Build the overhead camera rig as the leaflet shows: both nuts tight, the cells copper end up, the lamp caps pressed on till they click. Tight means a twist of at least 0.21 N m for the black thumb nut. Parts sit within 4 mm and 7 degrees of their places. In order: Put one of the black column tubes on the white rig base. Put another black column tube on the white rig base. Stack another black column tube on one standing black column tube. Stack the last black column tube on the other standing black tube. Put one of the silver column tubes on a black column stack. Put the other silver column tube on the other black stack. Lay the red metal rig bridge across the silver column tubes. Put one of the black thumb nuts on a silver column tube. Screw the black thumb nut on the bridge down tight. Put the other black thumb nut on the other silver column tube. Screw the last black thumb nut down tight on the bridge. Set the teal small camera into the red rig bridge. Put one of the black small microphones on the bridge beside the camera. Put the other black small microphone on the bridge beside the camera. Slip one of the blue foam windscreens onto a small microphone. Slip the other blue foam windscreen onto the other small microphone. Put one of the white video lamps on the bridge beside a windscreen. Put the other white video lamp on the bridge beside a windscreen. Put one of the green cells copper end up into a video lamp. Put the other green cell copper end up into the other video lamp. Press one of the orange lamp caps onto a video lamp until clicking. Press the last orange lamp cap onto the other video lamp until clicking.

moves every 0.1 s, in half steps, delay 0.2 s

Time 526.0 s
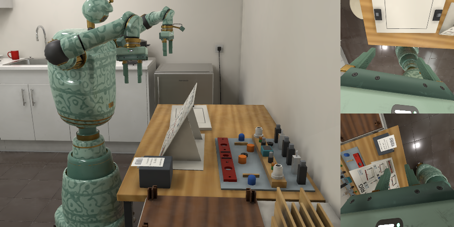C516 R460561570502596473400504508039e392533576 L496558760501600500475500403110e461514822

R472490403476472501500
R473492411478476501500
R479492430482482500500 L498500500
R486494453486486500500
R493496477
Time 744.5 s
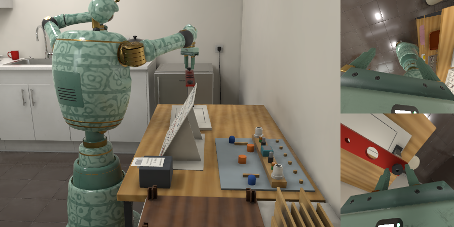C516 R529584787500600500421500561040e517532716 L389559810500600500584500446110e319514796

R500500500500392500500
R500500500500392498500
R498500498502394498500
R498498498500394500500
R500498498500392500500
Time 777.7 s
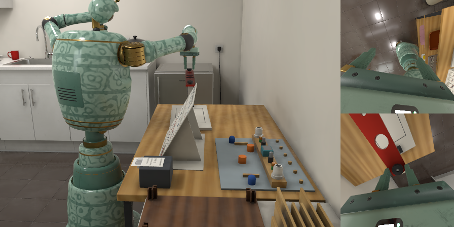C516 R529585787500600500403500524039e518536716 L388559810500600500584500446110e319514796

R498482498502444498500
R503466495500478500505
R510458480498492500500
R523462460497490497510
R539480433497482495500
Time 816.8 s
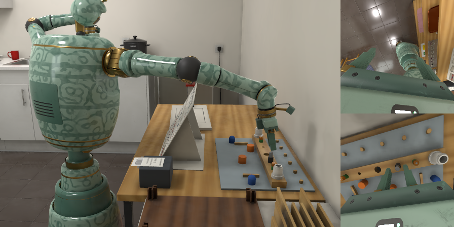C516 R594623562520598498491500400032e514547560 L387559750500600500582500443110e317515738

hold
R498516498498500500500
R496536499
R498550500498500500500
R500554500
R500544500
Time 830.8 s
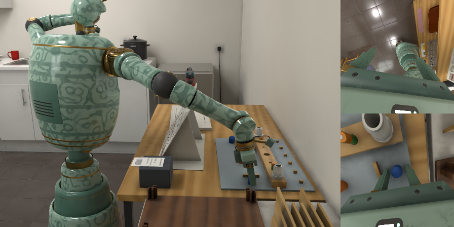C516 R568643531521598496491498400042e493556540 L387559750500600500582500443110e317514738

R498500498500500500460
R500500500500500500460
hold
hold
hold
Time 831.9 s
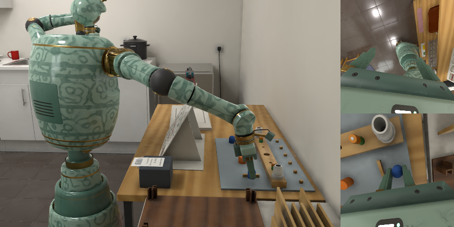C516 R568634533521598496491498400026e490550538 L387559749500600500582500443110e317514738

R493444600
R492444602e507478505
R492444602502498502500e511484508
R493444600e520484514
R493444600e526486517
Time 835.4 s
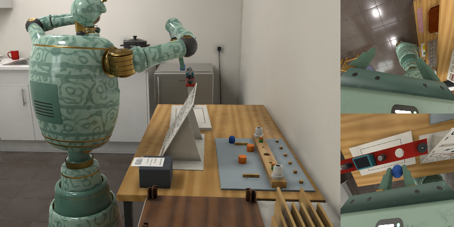C516 R513571716520598497494498400026e513534650 L387559750500600500582500443110e317515738

hold
hold
hold
hold
B502501500
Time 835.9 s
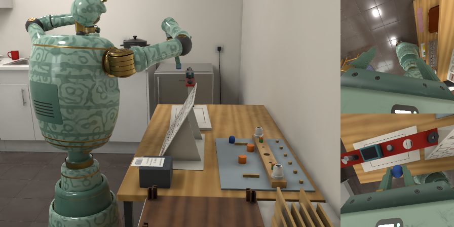C516 R511571720521598498494499400026e511534652 L387559750500600500582500443110e317515738

B505503500
R500500502 B509505500
B514507501
B517509501
B519511500
B521512500
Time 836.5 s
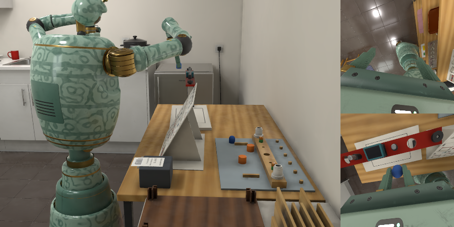C516 R512571726520598498494499400026e512534659 L387558755500600500582500443110e317515744

B523513501
B525514501
R500500500 B525514501
B524513501
B522513501
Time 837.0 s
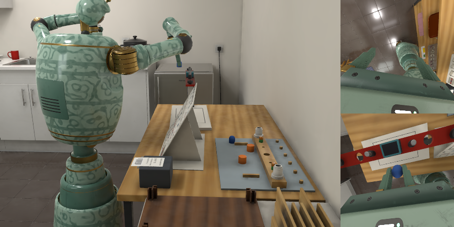C516 R513571738521598498494499400026e513534670 L388559767500600500582500443110e318515755

B520512501
B518510500
B516508500
B512506500
B508504501
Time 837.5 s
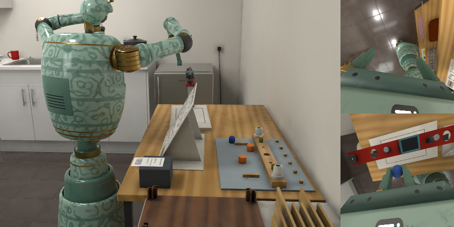C516 R513571752521598498494499400026e514534683 L389559780500600500583500444110e319515768

hold
hold
hold
hold
hold
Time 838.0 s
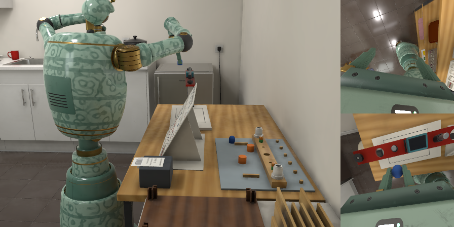C516 R514571756521598498495499400026e515534688 L390559784500600500583500444110e320515772

hold
hold
R519498497502500500500
R539498497
R558498496504500501500
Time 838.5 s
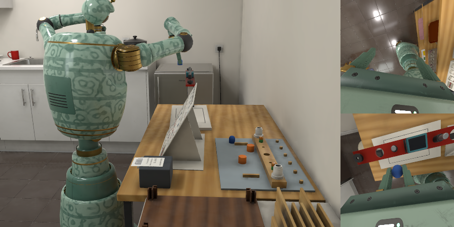C516 R514571756520598498495499400026e515534688 L390559784500600500583500444110e320515772

R562498495506500499500
R546506494
R525514496
R508512499
R502504500
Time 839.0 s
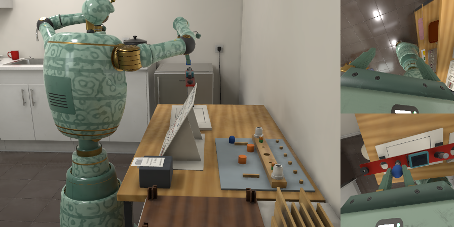C516 R528572755520598501495502400026e518538684 L390559784500600500583500444110e320515772

hold
hold
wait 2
R498502500
R498506500502498502500
R498510500
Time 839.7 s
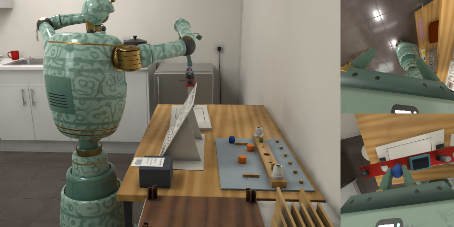C516 R528573755521598501495502400026e518538684 L390559784500600500583500444110e320515772

R500510498
R500510498
R500512498
R500512500
R500510500
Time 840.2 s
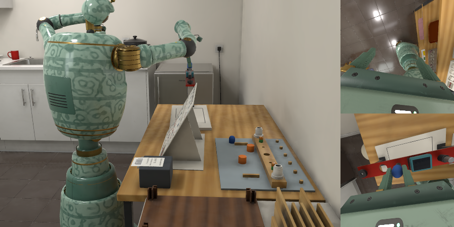C516 R528576755520598502495503400026e518541684 L390559784500600500583500444110e320515772

R498510500
R498510498
R500510498
R500506498
R500502500
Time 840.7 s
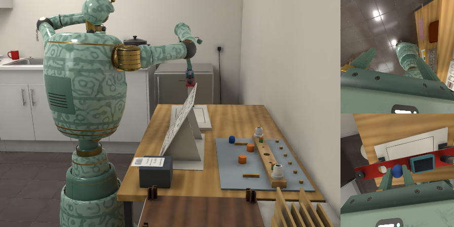C516 R528579755520598502495503400026e519542684 L390559784500600500583500444110e320515772

hold
hold
R500500500
R500500500500500500515
R500500500500500500510
hold
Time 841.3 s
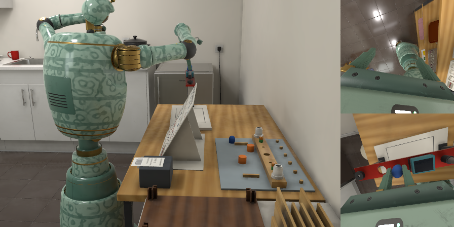C516 R528579755520598502495503400032e519542684 L390559784500600500583500444110e320515772

R498498498
R498494498
R500480498
R500462498
R503446492
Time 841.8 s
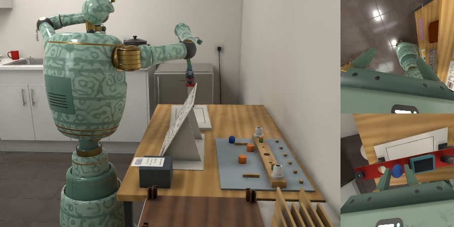C516 R528579755520598502495503400036e519542684 L390559784500600500583500444110e320515772

R510438479500500500504
R528460446
R544486416
R547508399498502500500
R539516395
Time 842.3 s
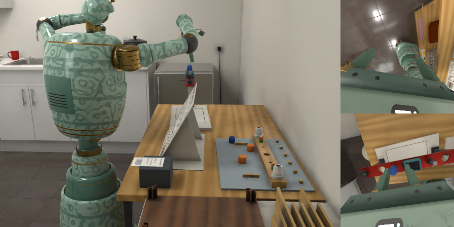C516 R532567747520598502495503400040e521535679 L390559784500600500583500444110e320515772

R531524394
R528528391
R526530391
R526530393498502502500
R527534395
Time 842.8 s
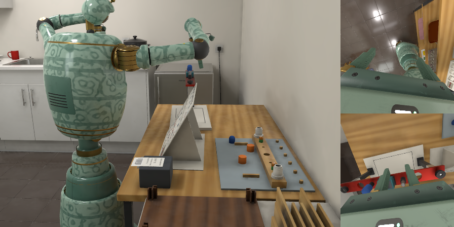C516 R542572719521598502495503400040e531539652 L390559784500600500583500444110e320515772

R530538400
R532542402
R533546406
R534550411498502500500
R538554415
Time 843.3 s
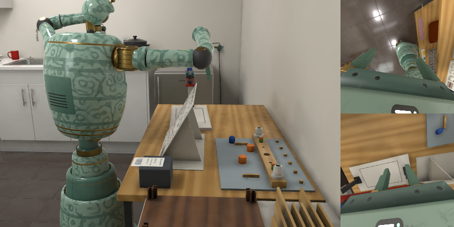C516 R551583690520598501494502400040e529546620 L390559784500600500583500444110e320515772

R539560420
R540564424500502500500
R544568427
R545572429
R545572429500502500500
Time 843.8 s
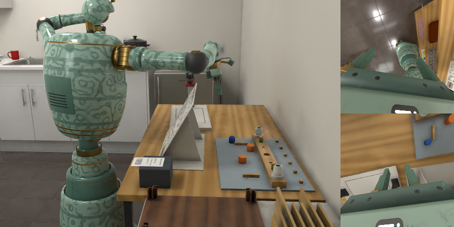C516 R560598670520598499493501400040e524547605 L390559784500600500583500444110e320515772

R545574431
R547574431
R547574431500502498500
R545572433
R539566440
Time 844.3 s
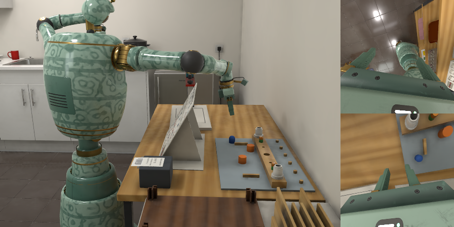C516 R573618651520598499492500400040e519545597 L390559784500600500583500444110e320515772

R531552453
R522534469
R511516486
hold
hold
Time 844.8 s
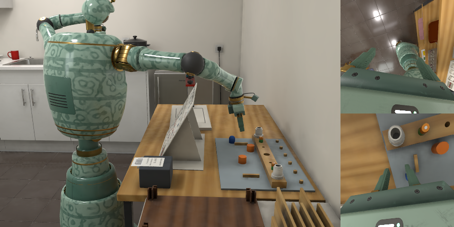C516 R581632638520598499492500400040e520547598 L390559784500600500583500444110e320515772

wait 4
R500500502
hold
hold
hold
R494486497498508500500
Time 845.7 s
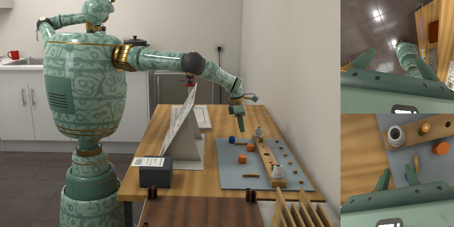C516 R581632639521598499491500400040e520547598 L390559784500600500583500444110e320515772

R491472494498514500500
R485464491500524500500
R480462488500532500500
R472476485500536502500
R469496482500538502500
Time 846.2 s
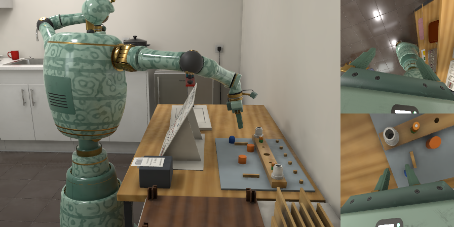C516 R578625637521598495475500403040e518544595 L390559784500600500583500444110e320515772

R467522482500538502500
R467538482498536500500
R472538485500528500500
R479530490500518502500
R491516494
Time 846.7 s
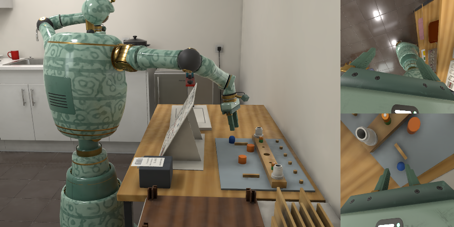C516 R570631633518598488445500416040e516543593 L390559784500600500583500444110e320515772

R496506497500502500500
hold
R500498500
R500500500
R500512500498500500500
R500526498
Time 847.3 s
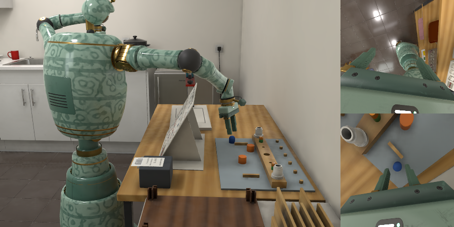C516 R569633632517598488442500418040e516543593 L390559784500600500583500444110e320515772

R500538500498498498500
R500542500
R498534500
R500522500
R500510500
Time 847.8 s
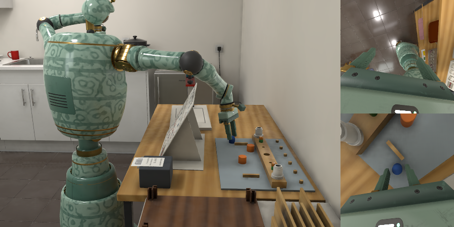C516 R569640632518597486443499418040e518546596 L390559784500600500583500444110e320515772

hold
hold
R498498500500500500460
hold
hold
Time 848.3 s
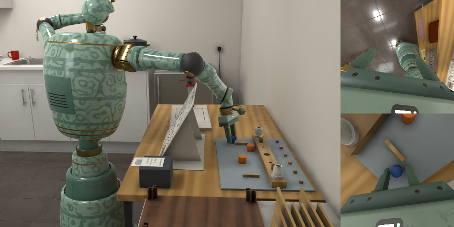C516 R569643632518597486443499418040e519547597 L390559784500600500583500444110e320515772

hold
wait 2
R500482500
R500462500
R496440509500498500500
R489426525500496502500e489490482
